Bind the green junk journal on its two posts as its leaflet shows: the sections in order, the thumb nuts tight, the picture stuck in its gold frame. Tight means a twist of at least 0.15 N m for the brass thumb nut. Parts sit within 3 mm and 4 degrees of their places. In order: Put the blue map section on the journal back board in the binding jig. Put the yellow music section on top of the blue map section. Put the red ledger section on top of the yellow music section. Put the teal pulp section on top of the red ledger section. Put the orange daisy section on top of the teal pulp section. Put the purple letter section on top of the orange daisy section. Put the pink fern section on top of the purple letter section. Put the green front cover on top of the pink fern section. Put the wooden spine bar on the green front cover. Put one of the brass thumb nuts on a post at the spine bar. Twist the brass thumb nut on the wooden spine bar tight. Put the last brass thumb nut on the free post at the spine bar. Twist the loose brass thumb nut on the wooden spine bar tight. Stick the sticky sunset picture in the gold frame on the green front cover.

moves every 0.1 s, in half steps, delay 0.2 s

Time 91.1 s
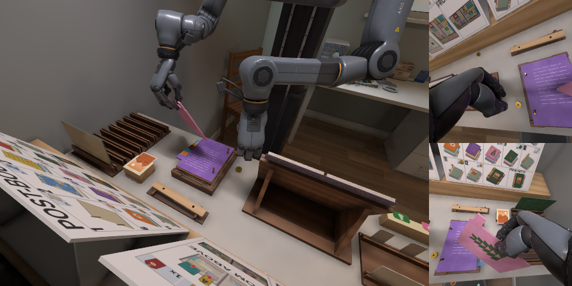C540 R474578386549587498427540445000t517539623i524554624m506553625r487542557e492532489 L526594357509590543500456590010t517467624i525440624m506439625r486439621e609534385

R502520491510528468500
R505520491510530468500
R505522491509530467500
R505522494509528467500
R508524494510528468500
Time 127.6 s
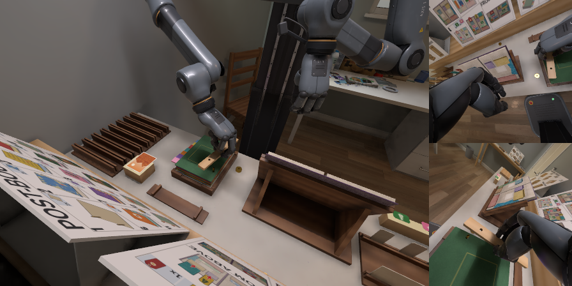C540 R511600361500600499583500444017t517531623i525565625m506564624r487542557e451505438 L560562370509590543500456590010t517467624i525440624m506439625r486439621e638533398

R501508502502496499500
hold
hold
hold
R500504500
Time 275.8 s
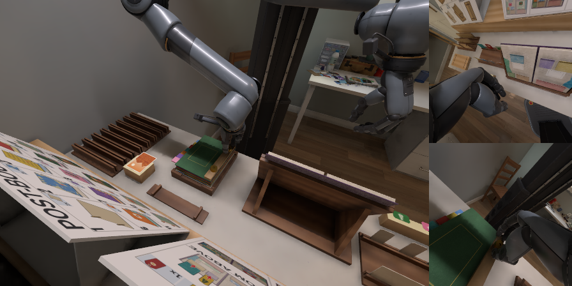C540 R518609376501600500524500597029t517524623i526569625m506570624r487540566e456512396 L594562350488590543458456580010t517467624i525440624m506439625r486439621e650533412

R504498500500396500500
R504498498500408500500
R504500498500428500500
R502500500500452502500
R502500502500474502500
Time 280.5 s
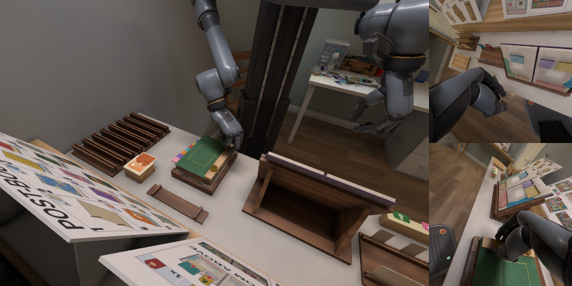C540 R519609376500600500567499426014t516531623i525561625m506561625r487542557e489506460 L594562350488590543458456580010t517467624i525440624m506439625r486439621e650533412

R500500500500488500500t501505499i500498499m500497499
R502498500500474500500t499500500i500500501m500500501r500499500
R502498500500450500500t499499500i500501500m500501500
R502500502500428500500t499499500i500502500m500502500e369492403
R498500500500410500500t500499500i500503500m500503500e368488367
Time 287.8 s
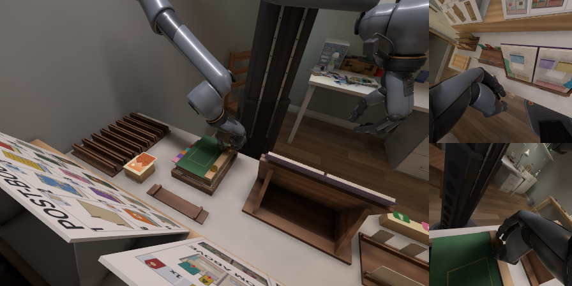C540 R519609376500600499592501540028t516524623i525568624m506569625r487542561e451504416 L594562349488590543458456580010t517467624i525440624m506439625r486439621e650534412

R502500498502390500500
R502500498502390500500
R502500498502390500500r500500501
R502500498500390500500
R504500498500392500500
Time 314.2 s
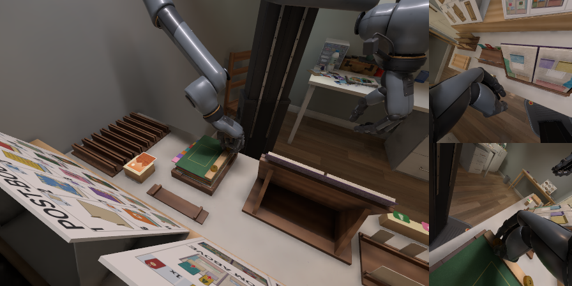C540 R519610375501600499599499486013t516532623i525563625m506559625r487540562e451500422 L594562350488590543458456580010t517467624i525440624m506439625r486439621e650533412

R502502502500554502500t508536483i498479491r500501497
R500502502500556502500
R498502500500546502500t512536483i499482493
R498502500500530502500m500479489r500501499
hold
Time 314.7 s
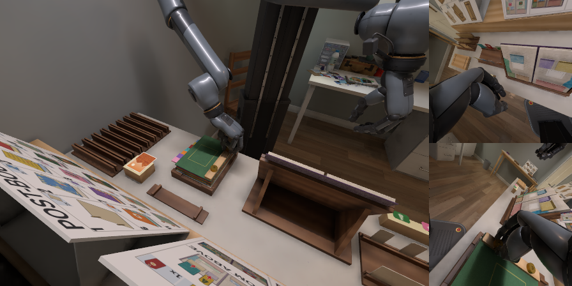C540 R519610376501600500588499453012t511531623i525559624m506560625r487541558e461503440 L594562350488590543458456580010t517467624i525440624m506439625r486439621e650533412

Rt515537482i499484493m500478488r500501499
hold
R494502500500504502500 L498500500
Rt516538482
hold
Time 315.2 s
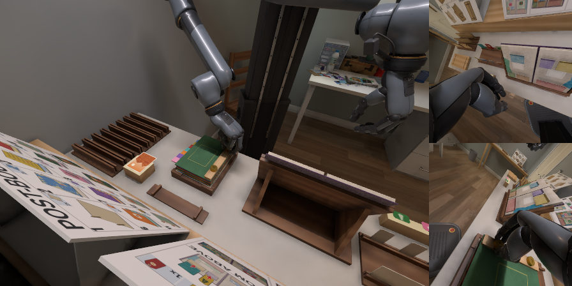C540 R520610375501600500582499443013t511531623i525558624m506561625r486543557e467504446 L594562349488590543458456580010t517467624i525440624m506439625r486439621e650533412

Rt508520494i499491497m500488495
R496498500t498500500i500499500m500499500
R498498500500496502500t498499500i500501500m500501500
R498500498500482502500t499499500m500502500
R502500498500464502500t500498499i500501499m500503499e448494439
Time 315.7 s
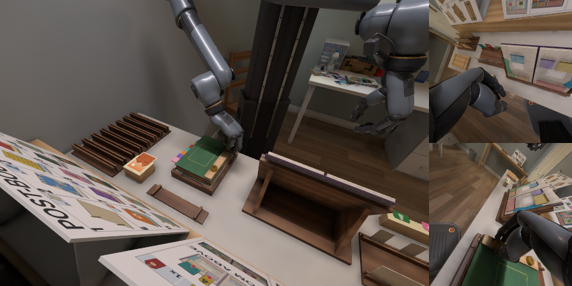C540 R519610376501600500582499442015t512530623i525560625m506562626r486543556e467503447 L594562349488590543458456580010t517467624i525440624m506439625r486439621e650533412

R502500498500448500500t500498499i500501499m500503499e429486405
R498500498500446500500t502493500i501508500m500507500r500499504 L500500498
R496498498502456500500t504495501i501507500m500505500r500498506
R500500502502472500500t505498501r500498507
Rr500499505
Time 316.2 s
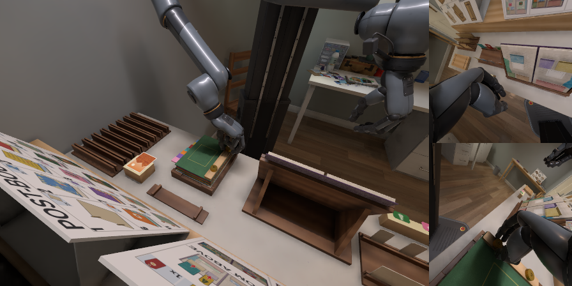C540 R519610375500600499595500469021t511527622i525563624m506565625r486543557e454501429 L594562350488590543458456580010t517467624i525440624m506439625r486439621e650533411

R502500502r500500504
R500500502t501501500
hold
Rm500499499r500500501
hold
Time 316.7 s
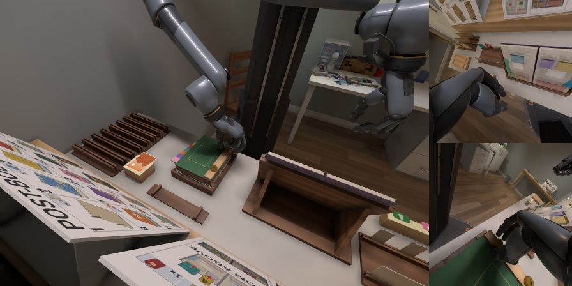C540 R519610376500600500599500486029t516524623i526569624m506570625r487540566e450500421 L594562350488590543458456580010t517467624i525440624m506439625r486439621e650533412

Rt500505500i500496500m500495500
R500500500
Ri500496500m500496500
Rt500504500i500496500m500495500
Rt500504500i500495500m500495500
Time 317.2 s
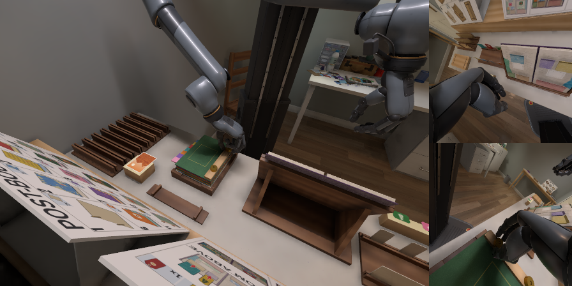C540 R519610376500600500599500486022t516528623i525566625m506566625r487540567e450500421 L594562349488590543458456580010t517467624i525440624m506439625r486439621e650533412

Rt500499500i500495500m500495500 L500500500
R500502500t500501500i500499500m500499500
R500502500500498500500t502515496i499493498m500494497r500500499
Rt504530489i499487495m500488494r500500497
Rt505538482i498481492m500484491
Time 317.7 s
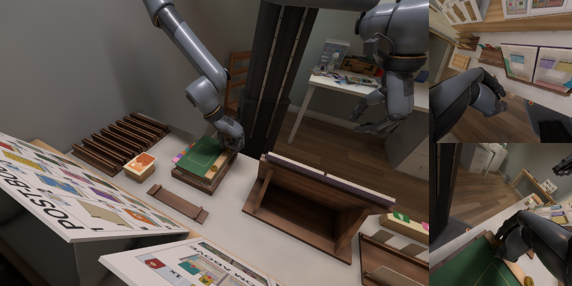C540 R519610376500600500599500486017t516529624i525563625m506561625r487540567e450500421 L594562350488590543458456580010t517467624i525440624m506439625r486439621e650533412

Rr500500497
Rt505537482i498479491m500483491r500500497
R502502500500508502500r500500497
R502502500500520502500r500500497
R502500500500536500500
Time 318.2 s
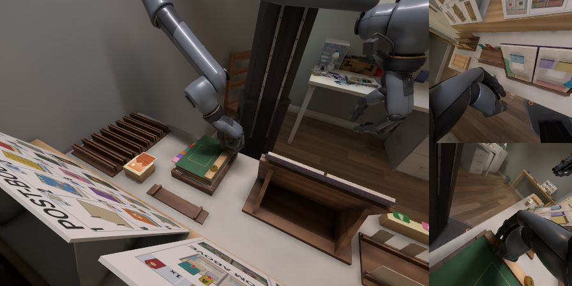C540 R519610376501600500599499485013t516532623i525563625m506560624r487541562e450499421 L594562350488590543458456580010t517467624i525440624m506439625r486439621e650533412

R504500498500552500500i498480492m500482491r500501497
R502500498500554502500
R500500498500546502500t511537482i499484493r500501498
R500500498500530502500
R498500496500514502500t514537482i499485494m500479489r500501499
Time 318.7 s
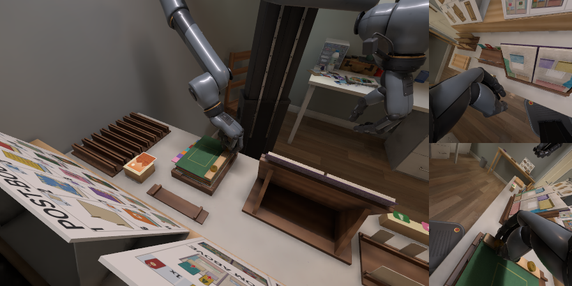C540 R520610376501600500586499449012t510532623i525559624m506562625r487541558e460502439 L594562350488590543458456580010t517467624i525440624m506439625r486439621e650533412

hold
hold
Rt515538482i499487495 L498500500
Rt508520494i499493498m500488495
R496498496t499500500i500499500m500499500
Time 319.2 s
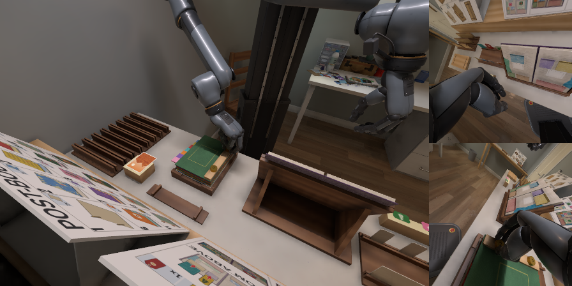C540 R520610376501600500582499442012t511532623i525559624m506563625r486542557e467503446 L594562350488590543458456580010t517467624i525440624m506439625r486439621e650533412

R498496496500496502500t499499500i500500499m500501500
R498498496500482502500t499499499i500500499m500502499 L498500498
R500498498500464500500t500499499i500501499m500503499e446490438
R500500500500448500500t500498500i500501500m500503500e427484401 L500500498
R498500500500446500500t502493500i501508500m500506500r500499504e432480390
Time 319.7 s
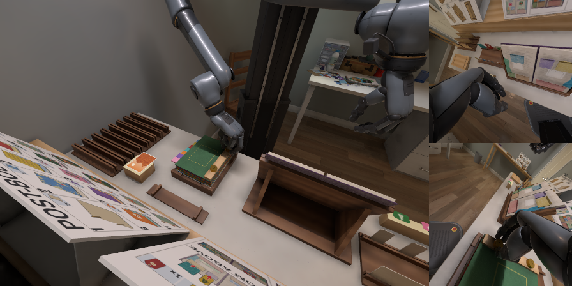C540 R519610376500600500587499450017t511529623i525562624m506564625r486542557e464503443 L594562350488590543458456580010t517467624i525440624m506439625r486439621e650533411

R496500498502456500500t505493500i501507501m500504500r500498506
R498500500502470500500t505497501r500498507
R500502502r500499505
Rt502502500r500500504
hold
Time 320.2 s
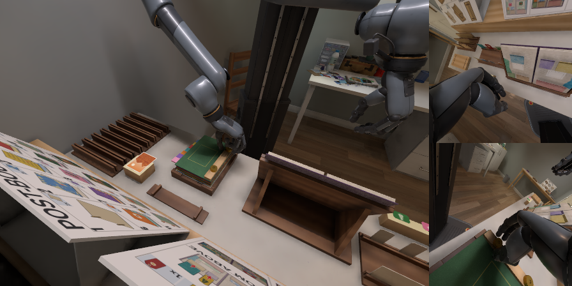C540 R519610375500600500599500485030t515522623i526569624m506569625r487540563e450499421 L594562349488590543458456580010t517467624i525440624m506439625r486439621e650533411

hold
hold
hold
Rt500504500i500495500m500495500
hold
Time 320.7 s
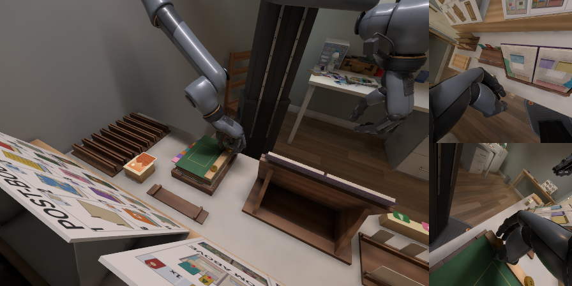C540 R519610375500600500599500486029t517524623i526569625m506569625r487540566e450499420 L594562349488590543458456580010t517467624i525440624m506439625r486439621e650533412

Rt500504500i500495500m500495500 L500500502
Rt500503500i500495500m500495500
Rt500503500i500495500m500495500
Rt500501501i500500499m500494500
Rt501506498i500495498m500497498
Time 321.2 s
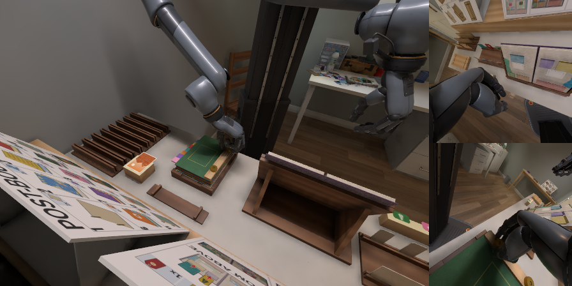C540 R519610375501600500599499486018t517529623i525564625m506562625r487540566e450499420 L594562350488590543458456580010t517467624i525440624m506439625r486439621e650533412

Rt502521493i499488496m500491495r500500498
R498502500500506500500t504533485i498481493m500485491r500500497
R498500500500520500500t504535484i498479492m500483491 L498500500
R500500502500536500500i498478492r500500497
R504500500500552502500r500500497
R502500500500554502500i498481492 L502498502
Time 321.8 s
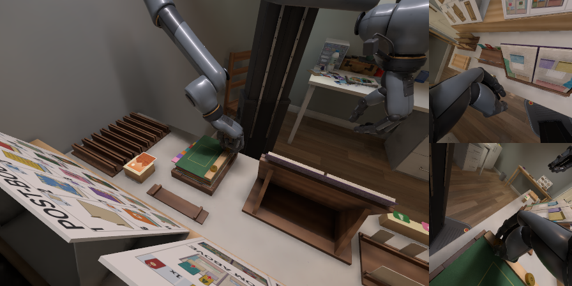C540 R519610375501600500597499475013t516532623i525562625m506561624r487540564e451499423 L594562349488590543458456580010t517467624i525440624m506439625r486439621e650533412

R500500498498544502500t508535484i499484493m500482491r500500497
R498500498498528502500
hold
R496502496500504502500t513534484i499486494m500479489r500501498
hold
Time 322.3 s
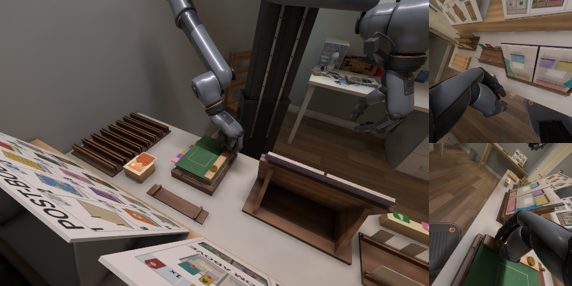C540 R520610376501600499581499442012t510532622i525558623m506563625r487541559e466503446 L595562350488590543458456580010t517467624i525440624m506439625r486439621e650533412

Rt514535483r500501498 L496500500
R496500496t507519494i499493497m500489495r500500499
R496498496t499500500i500499500m500499500r500499501
R496496496502494500500t499499500i500501500m500501500
R498498496500482500500t499498500m500501500
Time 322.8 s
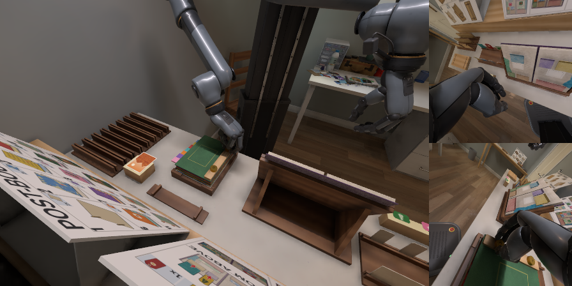C540 R519610376501600499581499442013t511532622i525559624m506563625r487542557e467503446 L594562350488590543458456580010t517467624i525440624m506439625r486439621e650533412

R500498496500464500500t500498500i500501500m500502500e445490436
R502498496500448500500t500497500m500503500e427484397 L500500498
R500500498500444500500t503494500i501507499m500505499r500500503e430480385
R498500498500454500500t505494500i501507500r500499505
R498500500502472500500t505497501r500499506 L502500500
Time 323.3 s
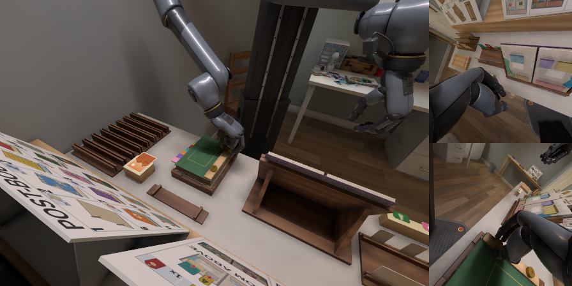C540 R519610375500600499595499469020t510527623i525562624m506566625r487541558e456501433 L594562350488590543458456580010t517467624i525440624m506439625r486439621e650533411

R500502502502488500500t503500501r500500505
hold
Rt501501500
Rr500500501
hold
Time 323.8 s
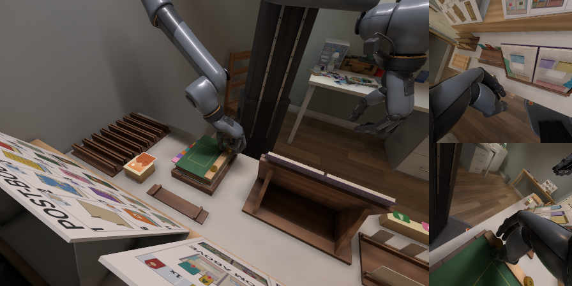C540 R519610375500600500599500486029t516524624i525568624m506570624r487540566e449499419 L594562350488590543458456580010t517467624i525440624m506439625r486439621e650533412

hold
Rt500505500i500496500m500496500
hold
R500500502t500505500i500496500m500495500
Rt500504500i500496500m500495500
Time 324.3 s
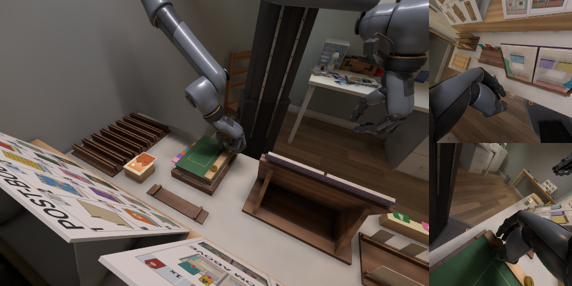C540 R519610375500600500599500486027t516525624i525568624m506569624r487540567e449499419 L594562349488590543458456580010t517467624i525440624m506439625r486439621e650533412

Rt500499500i500496500m500495500
Ri500495500m500495500
R500502500i500501500m500498500
Rt502516496i500494498m500495498r500500499
Rt504531489i499488495m500489494r500500497
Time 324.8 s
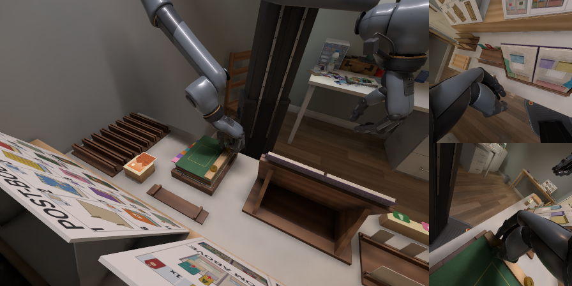C540 R519610375501600500599499486019t516527624i525563625m506561625r487540567e449499419 L594562349488590543458456580010t517467624i525440624m506439625r486439621e650533412

Rt505539482i498481492m500484491
Rt505537483r500500497
Rt504536483i498479492m500484492r500500497
R502500500500506502500r500500497
R502500500500518502500r500500497
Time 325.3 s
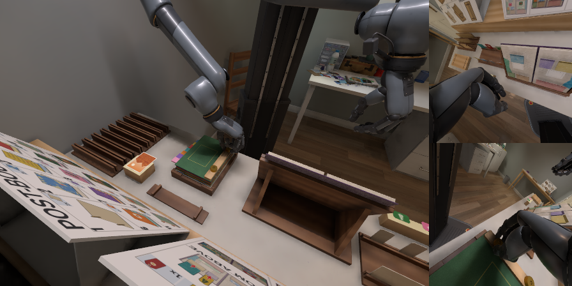C540 R519610375501600500599499485014t517531623i525564625m506560624r487540563e449499419 L594562350488590543458456580010t517467624i525440624m506439625r486439621e650533412

R502502500500534500500
R502502500500550500500r500501497
R500500500500554502500
R500500500498546504500t508536483i499484493m500482491
R498500498498530504500t511535483i499485494m500481490r500501499
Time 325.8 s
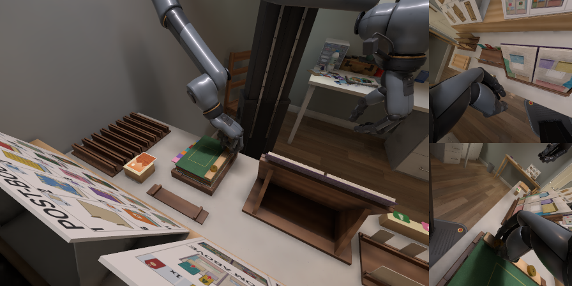C540 R519610376502600500590499457012t513532623i525560624m506561624r487541558e455501432 L594562350488590543458456580010t517467624i525440624m506439625r486439621e650533412

hold
hold
Rt514535484i499487495m500479489r500501499
L496500498
Rt507519494i499493497m500489495
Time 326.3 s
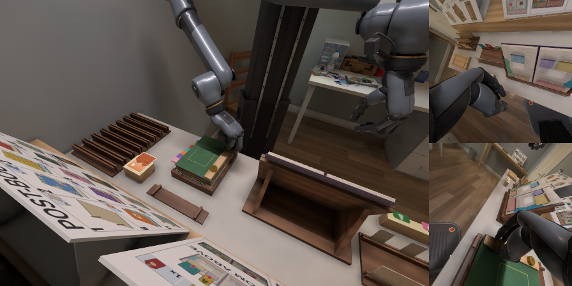C540 R520610376501600499582499442012t510532622i525558624m506563625r487542557e466503446 L595562350488590543458456580010t517467624i525440624m506439625r486439621e650533412

Rt499500500i500499500m500499500r500499501
Rt499499500i500501500m500501500
R496502496t499499500i500501500m500502500
R496502496500502500500t500499499i500501499m500503500
Rt500498499i500502499m500503500
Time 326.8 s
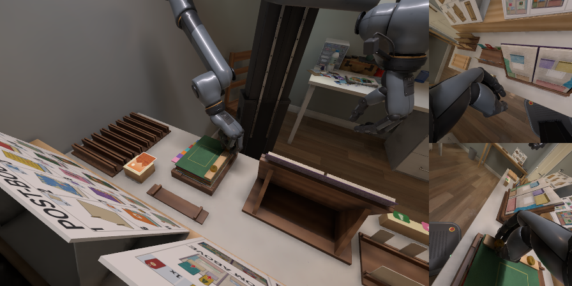C540 R519610376500600500581500442016t510530623i525560624m506564625r487542557e466503446 L594562349488590543458456580010t517467624i525440624m506439625r486439621e650533411

R498500496t503492500i501509500m500509500r500499503 L502500500
Rt504493501i501511501m500509500r500499505
Rt505495501i501510501m500504500r500499506
Ri500503501m500499500r500500506
R502500500t502500501i500499500m500497500r500500504
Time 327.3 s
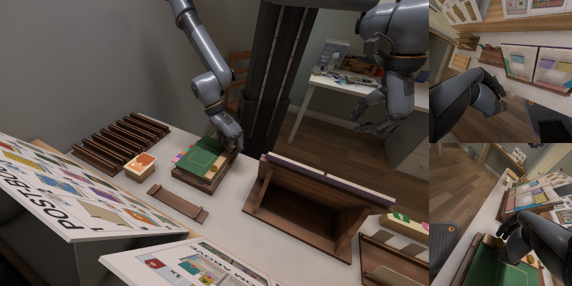C540 R519610375500600500581500441032t513524623i526571624m506574625r487541561e467503446 L594562349488590543458456580010t517467624i525440624m506439625r486439621e650533412

hold
R500494500t501500500r500500501
R500486500i500499500
R498476502
R494462504
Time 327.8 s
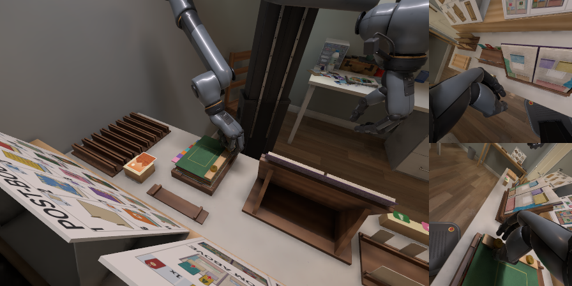C540 R519609375500600499581499441032t516523624i526571625m506571625r487540566e467503447 L595562349488590543458456580010t517467624i525440624m506439625r486439621e650533412

R489452509
R483450511e483454515
R481456511e483456511
R481468509e484464505
R486482507
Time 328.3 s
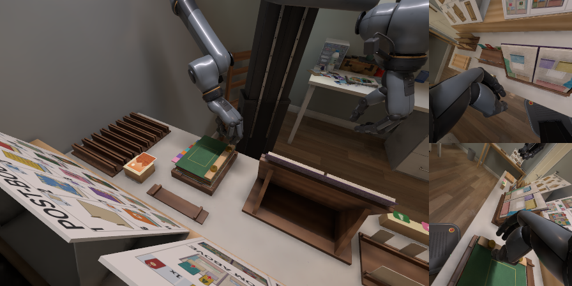C540 R516598377500600499581500441032t516523623i526571625m506571625r487540566e464495450 L594562349488590543458456580010t517467624i525440624m506439625r486439621e650533412

hold
hold
hold
B500500496
B500500487
B500500474
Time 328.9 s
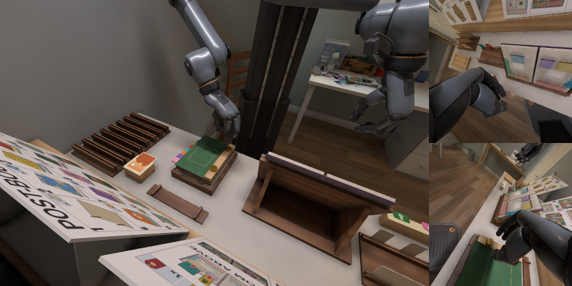C540 R514595378500600500581500441032t516523623i526571625m506571625r487540566e461489451 L595562349488590543458456580010t517467624i525440624m506439625r486439621e650533412

L498500500 B500500460
B500500449
B500500440
R498500502 L498500500 B500500433
B501500428
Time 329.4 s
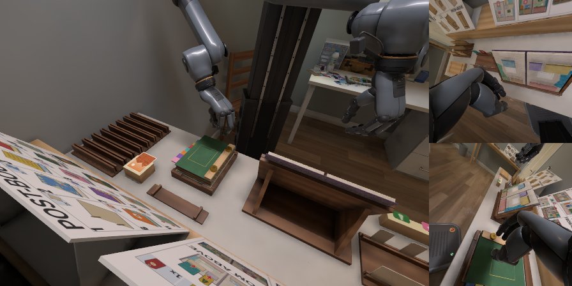C540 R509595384500600500574500433032t516523623i526571625m506571625r487540566e465490462 L586562347492590544467456584010t517467624i525440624m506439625r486439621e648533402

B501500425
B501500424
B501500426
B501500431
B501500439
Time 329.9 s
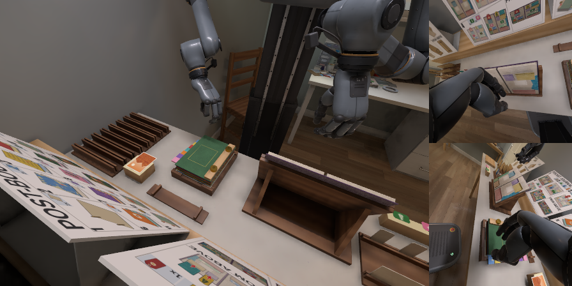C540 R501595401500600500553500415032t516523623i526571625m506571625r487540566e479489488 L564562344505590544491456589010t517467624i525440624m506439625r486439621e639534381

B501500448
B501500460
R500498497 B500500472
L502500499 B500500485
L503500500
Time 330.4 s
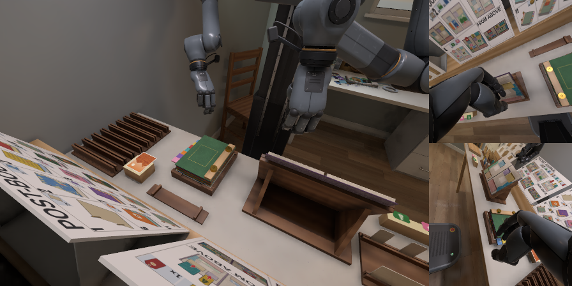C540 R497595416500600499534499406032t516523623i526571625m506571625r487540566e494489505 L547562347514590542510456589010t517467624i525440624m506439625r486439621e628534366

hold
hold
hold
hold
hold
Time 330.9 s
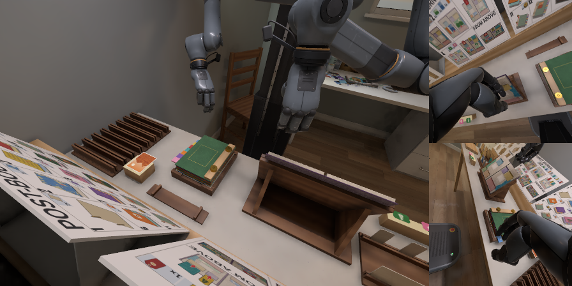C540 R497594418500600499531500405032t516523623i526571625m506571625r487540566e497489507 L545562347515590542513456589010t517467624i525440624m506439625r486439621e627533365

hold
R497504500500496503500
R487514497499484514500
R474528493499468527500e491524489
R460540489499452540500e487536482
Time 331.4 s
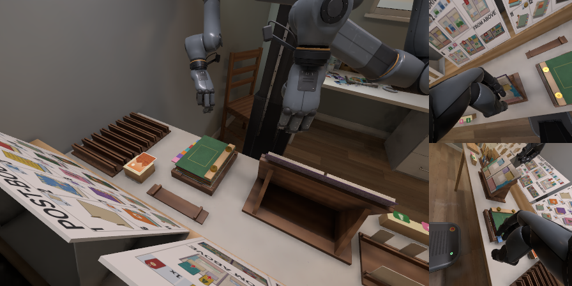C540 R496595417498600499534500406032t516523623i526571625m506571625r487540566e496490507 L545562347515590542513456589010t517467624i525440624m506439625r486439621e627533365

R446546479498436554500e481544474
R436550470498422564500e475548466
R427548459502412571500e470552457
R423540445503406576500e466554453
R424532433506402579500e465552449
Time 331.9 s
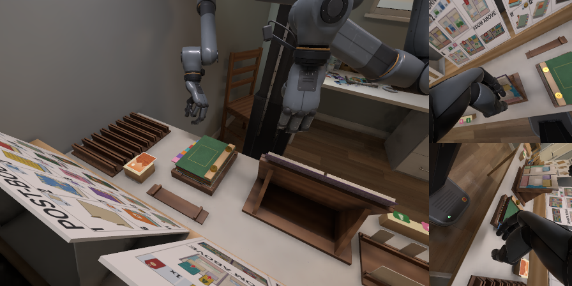C540 R483606413461591487571521432032t516523623i526571625m506571625r487540566e491500501 L545562347515590542513456589010t517467624i525440624m506439625r486439621e627533365

R427522425507402577500e465548446
R435512422512406574500e467540444
R446504423512414568500e468534446
R457498429511426561500e473526452
R469494440510442549500e478520461
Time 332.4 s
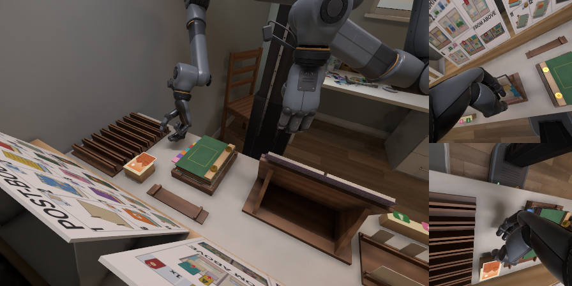C540 R461612390441550437558581511032t516523623i526571625m506571625r487540566e482513486 L545562347515590542513456589010t517467624i525440624m506439625r486439621e627533365

R480494457508460535500e484514472
R489498478507476520500e492508484
R496498493e498502494
hold
hold
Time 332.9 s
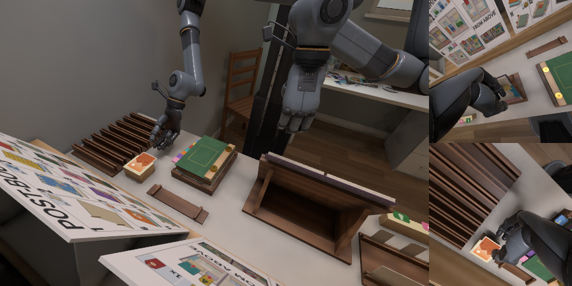C540 R455611378456538419518592534032t516523623i526571625m506571625r487540566e476518477 L545562347515590542512456589010t517467624i525440624m506439625r486439621e627534365

hold
R500508497498500501500t500502500i500498500m500497500
R498516494496500501500t500504500i500495500m500495500
R497524487496500501500t500504500
R496528483497500503500t501500500i500499500m500499500
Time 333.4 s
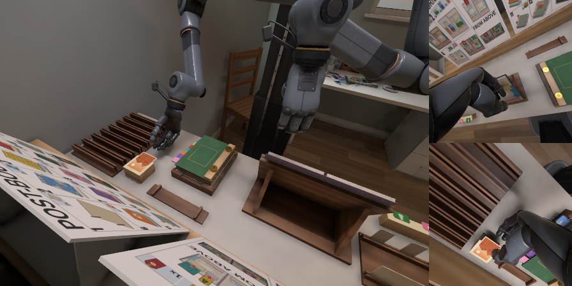C540 R455612377456537418517593533030t517524623i526569625m506569625r487540566e477518477 L545562347515590542513456589010t517467624i525440624m506439625r486439621e627533365

R492522481497500503500t501508498i500496499m500495498r500500499
R488512479t500501500i500499500m500499500r500500501
R485508476t500505499i500497499m500497499r500499500
R486508477t501513497i499493498m500494498r500500498
R490506482t500501500i500500501m500499500r500501500
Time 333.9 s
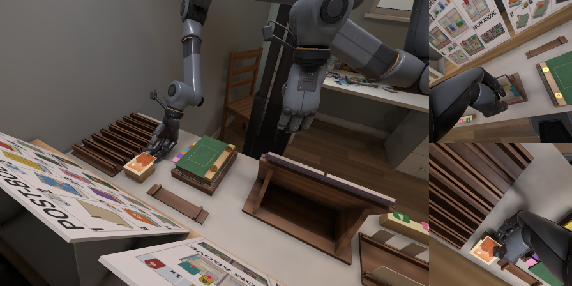C540 R453617373456534417515594530018t517530622i525564624m506564624r487540566e480523471 L545562347515590542513456589010t517467624i525440624m506439625r486439621e627533365

R495504488t499495501i500503501m500503501r500500501
Rt499492502
R500502500i500502500m500503501
Rt500498501
hold
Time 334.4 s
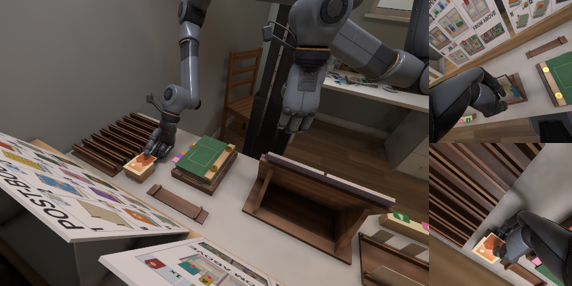C540 R450618369456534417515594531019t517529623i525565624m506565624r487540567e478525467 L545562347515590542513456589010t517467624i525440624m506439625r486439621e627533365

hold
hold
R500498500
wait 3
Rt500506500i500496500m500495500
hold
Rt500506500i500496500m500495500
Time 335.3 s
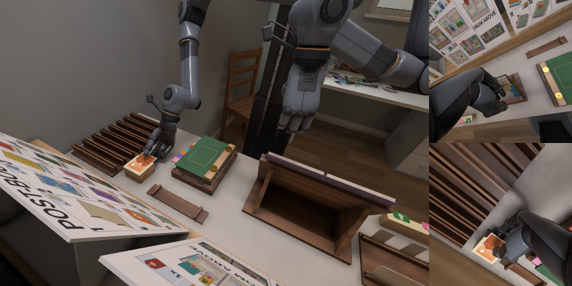C540 R450618369456534417515594531021t516528624i525565624m506565625r487540567e478525467 L545562347515590542513456589010t517467624i525440624m506439625r486439621e627533365

Rt500505500i500496500m500495500
Rt500505500i500496500m500495500
Rt500505500i500495500m500494500
Rt500505500i500495500m500494500
Rt500505500i500495500
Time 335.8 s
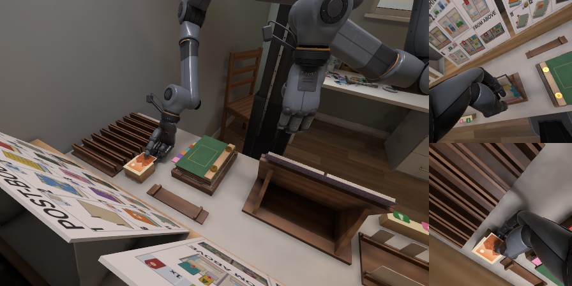C540 R450618369456534417516594531006t517536624i525559625m506557625r487540567e478525467 L545562347515590542513456589010t517467624i525440624m506439625r486439621e627533365

Rt500502499i500498500m500499499
Rt501505498i500499499m500497498r500500499
Rt501509496i500498498m500495497r500500497
Rt501511496i500497498
Rr500500497
